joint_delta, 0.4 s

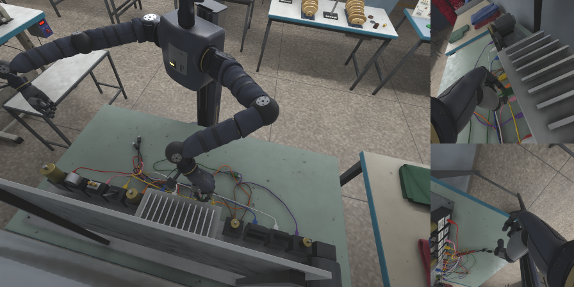R joints 86 29 -81 28 -66 99 -103, 655 -243 155, -24 91 -34, 9 -33 -94, 10, tips 18 29 107, 18 65 108, 6 43 74, -10 41 66, -22 40 59. L joints 115 64 -128 100 -111 98 -24, 491 495 114, 23 9 -97, 46 -89 3, 2, tips 12 -34 124, 16 -59 126, 7 -44 70, -9 -40 61, -21 -40 55. Torso joints 654. Base. Camera 685 676 862, -46 -34 -82, -65 76 5

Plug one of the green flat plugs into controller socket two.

R501491499483499503493500t500500499i500501500m500500500r500500500l500500500 L495493502483498490493498t508478492i505524490m500500495r500499496l500499497 B500500500
